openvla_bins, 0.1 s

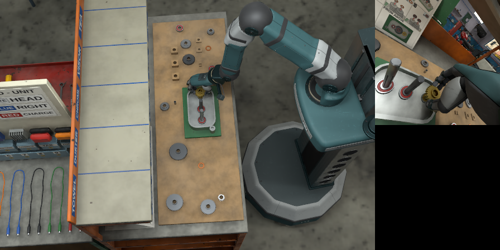R 50 -137 1921, 4 37 93, -95 -26 15, 35, tips 15 20 124, 24 69 126, 6 70 125. Camera 1827, -4 -37 -93

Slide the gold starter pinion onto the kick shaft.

128 130 133 128 128 128 53 128 128 128 128 128 128 128 128 128
